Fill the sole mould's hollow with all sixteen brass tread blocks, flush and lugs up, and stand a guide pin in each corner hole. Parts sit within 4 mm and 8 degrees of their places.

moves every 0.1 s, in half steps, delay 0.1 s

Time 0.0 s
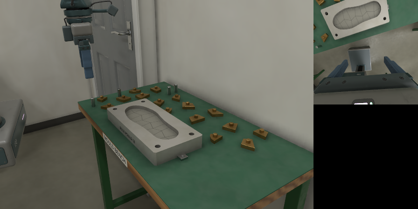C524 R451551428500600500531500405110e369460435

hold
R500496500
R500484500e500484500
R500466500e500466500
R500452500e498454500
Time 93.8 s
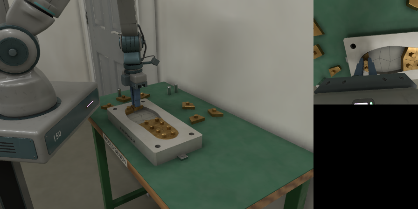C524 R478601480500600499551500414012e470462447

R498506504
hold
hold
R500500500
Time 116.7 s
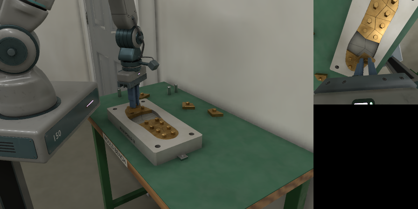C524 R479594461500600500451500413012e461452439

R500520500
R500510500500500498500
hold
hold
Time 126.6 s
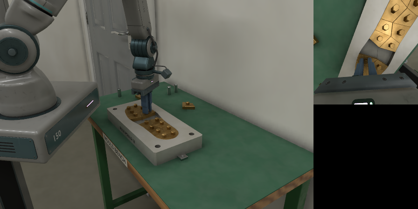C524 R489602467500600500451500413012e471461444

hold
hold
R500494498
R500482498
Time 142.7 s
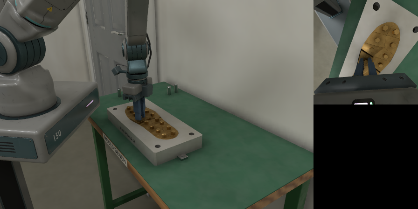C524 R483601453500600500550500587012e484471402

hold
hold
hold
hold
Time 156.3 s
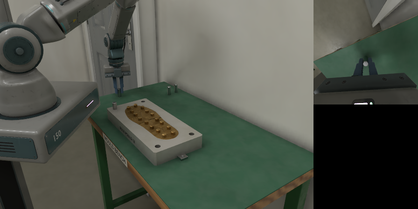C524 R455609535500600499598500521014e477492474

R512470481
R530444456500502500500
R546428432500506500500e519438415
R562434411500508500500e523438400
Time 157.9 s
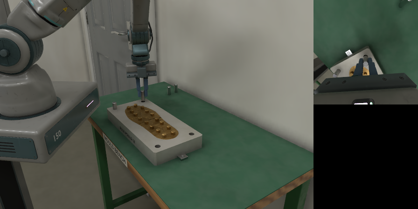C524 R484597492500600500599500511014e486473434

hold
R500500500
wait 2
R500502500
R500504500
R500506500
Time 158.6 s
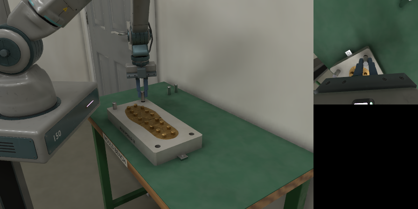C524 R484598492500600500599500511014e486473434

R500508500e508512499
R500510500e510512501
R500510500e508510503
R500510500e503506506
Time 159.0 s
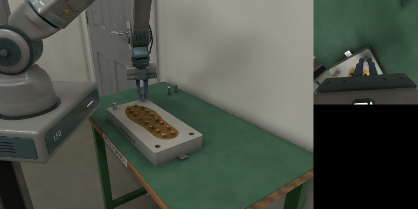C524 R484599492500600500599500511014e487475434

R500510500e501506506
R500508500
R500506500
hold
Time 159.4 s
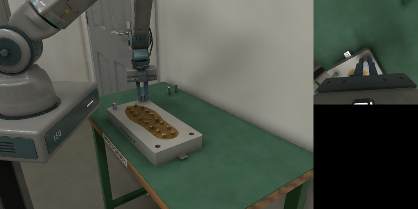C524 R484601493500600500599500511014e488476435

hold
R500502500500500500511
hold
hold
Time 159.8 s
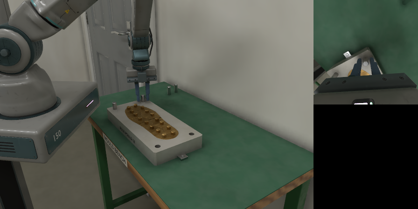C524 R484602493500600500599500511025e488476435

hold
R500490498
R500476500
R500462500
R500452502
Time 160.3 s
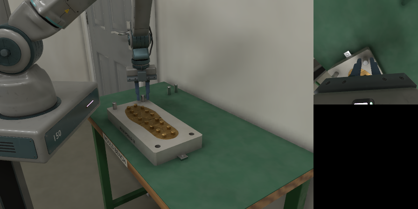C524 R484600492500600500599500511025e487475434

R509456513500502500508
R523474534500504500500
R543490564500508500500
R558498591500512500500
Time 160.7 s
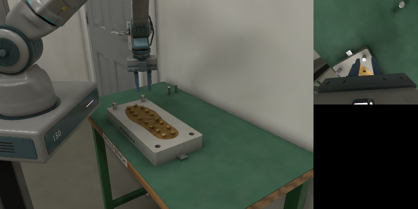C524 R486592496500600500600500510033e485472433

R567500606500514500500e527562561
R571500612500516500500e524570566
R569502608500516500500
R566504600500514498500
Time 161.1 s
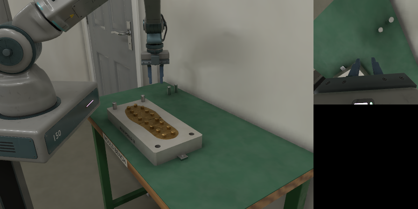C524 R499591516500600500600500500033e490483444

R553514581500510498500
R537528557502508498500
R521540532
R511542515
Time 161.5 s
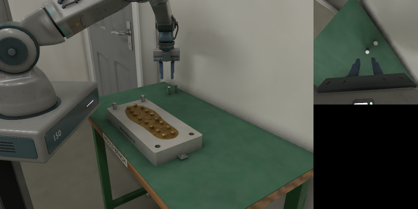C524 R510594533500600499600500492033e491496457

R504534504
R500520500
R500508498500500500500
hold
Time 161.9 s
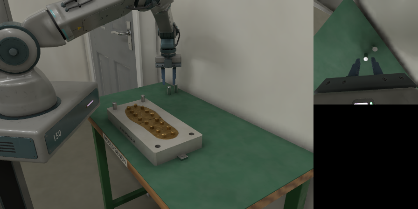C524 R512601535500600500600500491033e491501460

R500500500
hold
hold
R500506500
R502514500
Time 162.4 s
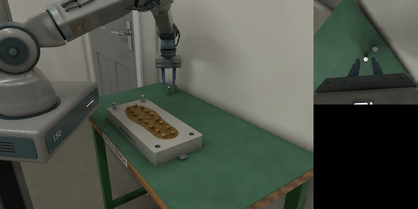C524 R512602535500600500600500491033e491501460

R500522500
R500524498
R500526498e506520501
R500522500
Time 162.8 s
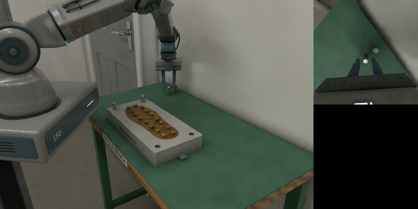C524 R512605535500600500600500491033e492504461

R500516500
R500508500
hold
hold
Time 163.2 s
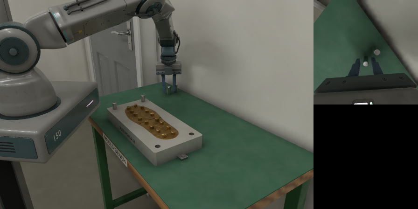C524 R512609535500600500600500491033e492506461

R500500500500502500466
hold
R500500500500500500500
hold
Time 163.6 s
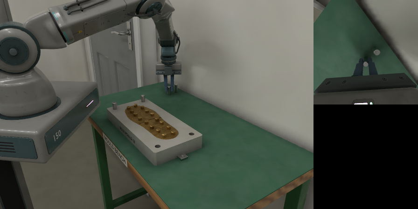C524 R512609535500600500600500490015e492506462

hold
hold
R501486490
R502470476500504500500
R507442444500508500500
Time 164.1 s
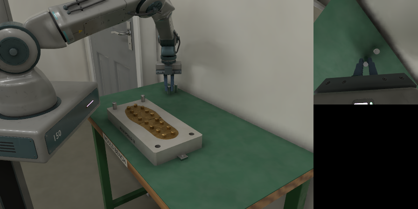C524 R512607534500600500600500491015e492506461

R510422413500512500500
R512426385500516500500e503412398
R511446372500518500500
R513472369500518502500
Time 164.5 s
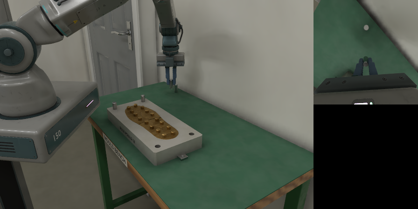C524 R514594515501600500598499481015e493490446

R514488367498518502500
R514498365498518502500
R514500367500518500500e488466409
R515498369500518500500
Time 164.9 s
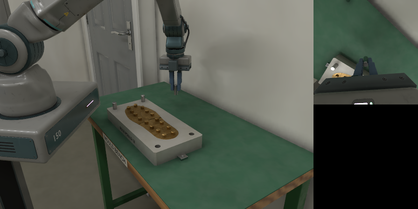C524 R517592488500600500595500469015e491479427

R515498369500518500500
R513500371500518502500
R513500369498518502500
R513500369498518500500e473482421
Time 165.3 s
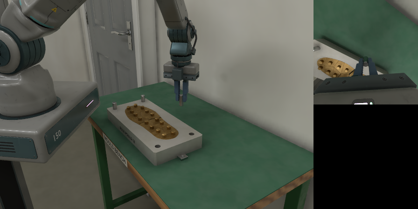C524 R519592461500600500590500457015e487472409

R515500373500518500500
R512500381500516500500
R511500395500514500500
R509508422498510500500
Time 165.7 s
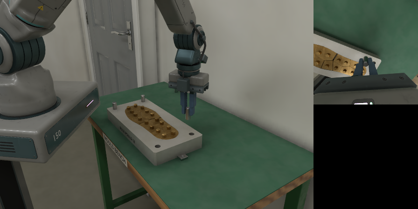C524 R522592435500600500584500446015e481469393

R506516448498508500500
R504524476
R501524492
R500518500
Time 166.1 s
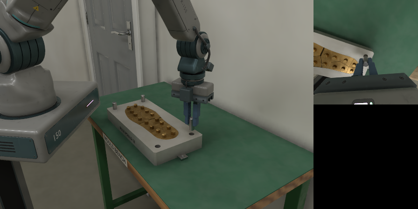C524 R523595426500600500581500442015e479470388

R500510500
R500504500
hold
hold
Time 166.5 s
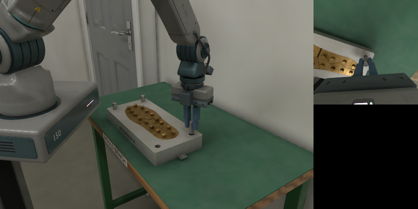C524 R523597426500600499582500442015e481471388

R500500500
R500504500502500500500
R500506500
R500508500
R500508500
R500510500
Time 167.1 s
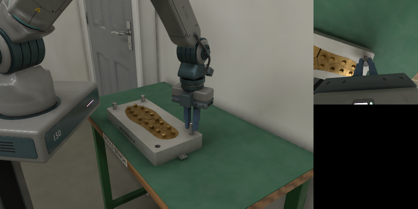C524 R523598426500600500582500442015e481472388

R500510500
R500510500
R500510500
hold
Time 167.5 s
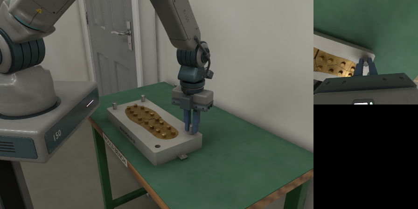C524 R523601426500600500582500442015e482473388

R500504500
hold
hold
R500502500500500500511
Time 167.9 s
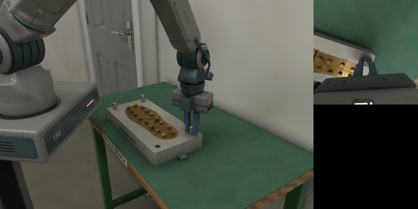C524 R523601426500600500582500442015e483474389

hold
hold
hold
R498492500
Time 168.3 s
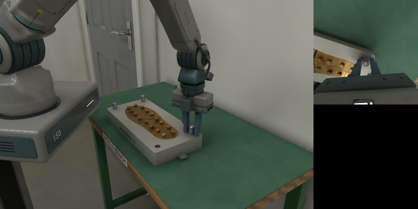C524 R523602426500600500582500442026e483474389

R500476500e487490489
R500458500
R500444500
R499446516500502500508
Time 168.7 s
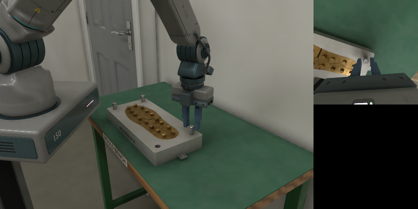C524 R523596426500600500582500442026e481472387

R499464540
R498484572500506500500
R497496602500508500500
R495500622500510500500e532510573
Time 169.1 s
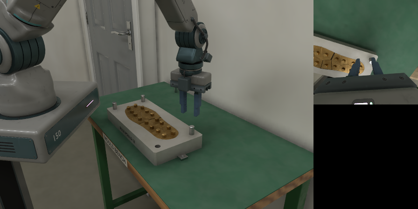C524 R523589436500600500580500439034e478467392

R495500630500512500500
R497500630500512500500
R495500632500510500500
R495500632502510500500
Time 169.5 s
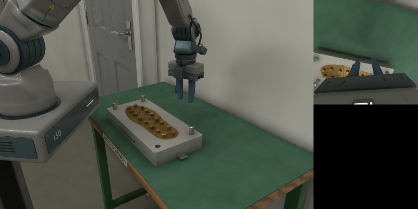C524 R522589463500600500575500433034e485470408

R495500630502512500500e519530584
R495500630500512500500e517534584
R495500630500512500500
R497498630500510500500
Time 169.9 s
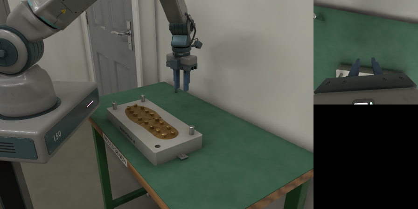C524 R521589490500600500569500428034e489476426

R497500630500510500500
R495500630500512500500
R495500630500512498500e496554592
R495502624502510498500e492558588
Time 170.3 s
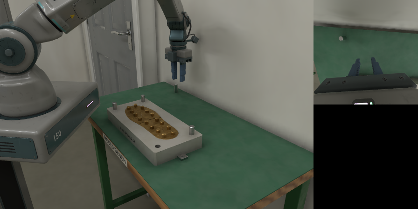C524 R521589517500600499563500422034e490484446

R496510612502510500500
R496522590500508500500
R499538562500506498500
R501546536
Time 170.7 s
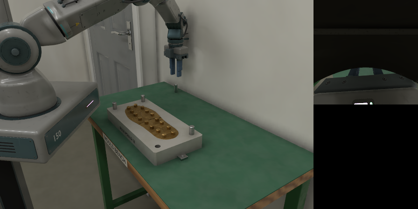C524 R520592539500600499558499418034e487497464

R501546514
R502534504
R502520500
R500508498
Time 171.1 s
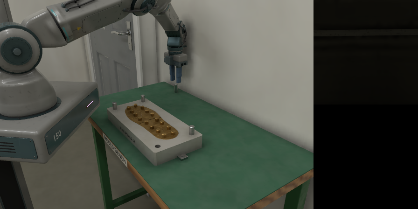C524 R520601542501600500557499418034e487505470

hold
hold
hold
hold
R502506500
